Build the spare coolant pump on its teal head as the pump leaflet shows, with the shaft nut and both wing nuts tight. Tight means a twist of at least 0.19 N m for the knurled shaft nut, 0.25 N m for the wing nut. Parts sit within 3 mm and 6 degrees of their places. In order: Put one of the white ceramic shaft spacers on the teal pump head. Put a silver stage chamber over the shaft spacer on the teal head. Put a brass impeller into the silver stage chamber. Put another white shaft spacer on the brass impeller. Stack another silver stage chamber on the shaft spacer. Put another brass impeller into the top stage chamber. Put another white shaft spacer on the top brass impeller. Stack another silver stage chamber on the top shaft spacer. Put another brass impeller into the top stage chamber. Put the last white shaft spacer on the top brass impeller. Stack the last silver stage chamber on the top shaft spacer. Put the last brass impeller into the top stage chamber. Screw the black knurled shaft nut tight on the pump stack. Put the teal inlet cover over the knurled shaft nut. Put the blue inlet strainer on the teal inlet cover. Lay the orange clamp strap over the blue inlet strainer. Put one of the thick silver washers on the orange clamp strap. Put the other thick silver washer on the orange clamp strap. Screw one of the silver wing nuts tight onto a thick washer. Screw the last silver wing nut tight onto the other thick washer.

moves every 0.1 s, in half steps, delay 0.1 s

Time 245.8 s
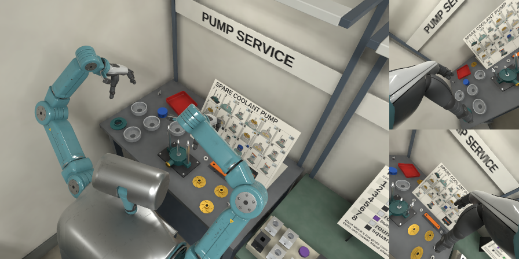C550 R515712420500600500562500578096t515488623i521606624m504606625e542688345 L432706477500600500438500422096t515512623i521394624m504394625e369710446

hold
B504503501
B514511502
B526520504
B535528506
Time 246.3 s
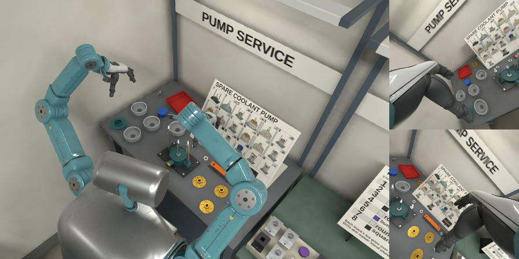C550 R514712424500600501562500579096t515488623i521606624m504606625e542688349 L432705481500600501438501422096t515512623i521394624m504394625e368710448

B540532507
B540532506
B535527505
B525519504
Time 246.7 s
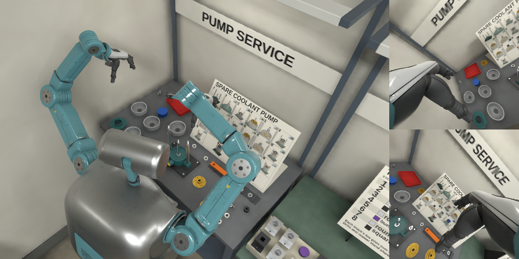C550 R512712449500600500560500580096t515488623i521606624m504606625e541688372 L428706504500600500440500420096t515512623i521394624m504394625e366710468

B512509502
hold
hold
hold
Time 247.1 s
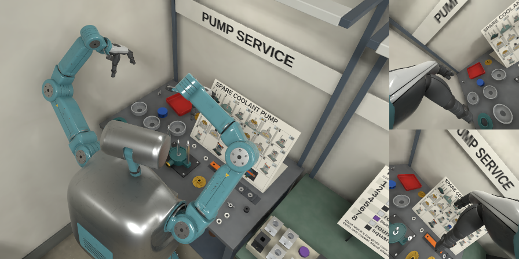C550 R512712455500600500560500580096t515488623i521606624m504606625e541688382 L428706509500600500440500420096t515512623i521394624m504394625e365710477

hold
hold
hold
hold
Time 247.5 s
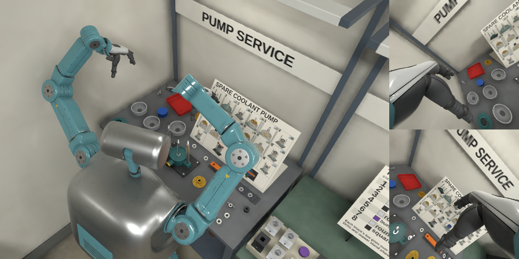C550 R512712455500600500560500580096t515488623i521606624m504606625e541688381 L428706509500600500440500420096t515512623i521394624m504394625e365710476

E488496
E463488
E436480
E424476
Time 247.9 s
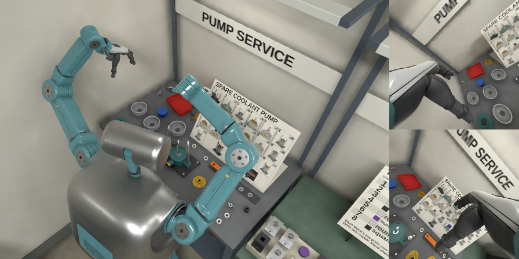C550 R512712455500600500560500580096t515488623i521606624m504606625e541688381 L428706509500600500440500420096t515512623i521394624m504394625e365710476

E436480
hold
hold
hold
